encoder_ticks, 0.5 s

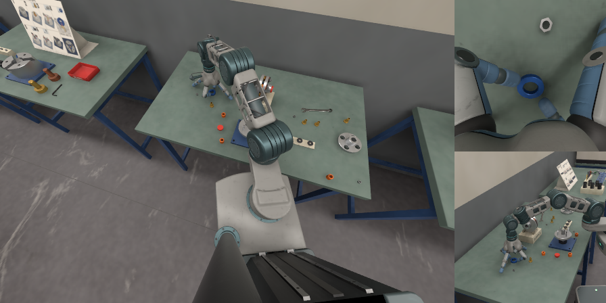R joints 0 -21 59 57 0 65 52, 708 188 -2, 0 0 -100, 86 -50 0, 46, tips 0 -32 128, 124 0 138, 0 32 128, -125 0 137. Torso joints 585. Base. Camera 0 158 684, 42 -4 -91, -9 -100 0
2043,1813,2719,2691,2044,2783,2635,46,0,-32,128,124,0,138,0,32,128,-125,0,137,585,0,0,2048

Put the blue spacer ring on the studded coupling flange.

2044,1814,2732,2693,2044,2768,2634,39,0,-26,127,124,0,138,0,26,128,-124,0,138,585,0,0,2048
